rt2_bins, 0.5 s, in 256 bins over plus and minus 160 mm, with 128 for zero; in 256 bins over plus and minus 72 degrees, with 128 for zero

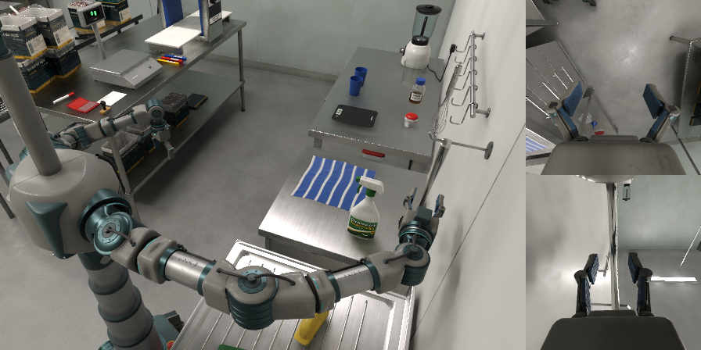R 596 -667 452, 95 31 -1, -31 95 0, 50. L 478 380 93, 0 0 -100, 0 100 0, 96. Base. Camera -142 -854 1079, 54 54 -65, 71 -71 0

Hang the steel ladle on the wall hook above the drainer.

0 45 151 122 128 128 128 24 128 128 128 128 128 128 0 128 128 128
